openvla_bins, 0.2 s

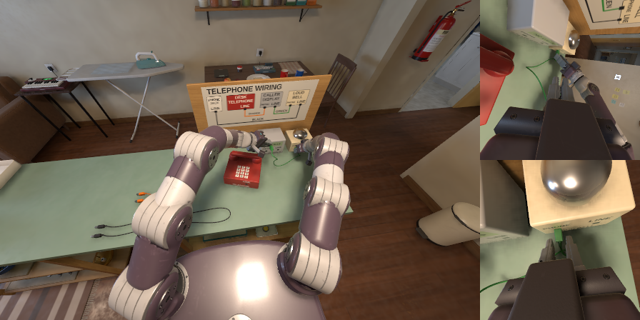R 358 -58 996, -9 10 99, 99 -12 10, 25. L 140 -83 803, 72 1 70, 57 -58 -58, 7. Base. Camera 775, 0 -64 -77

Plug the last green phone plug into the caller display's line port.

123 128 103 126 123 132 81 128 128 128 128 128 128 1 128 128 128
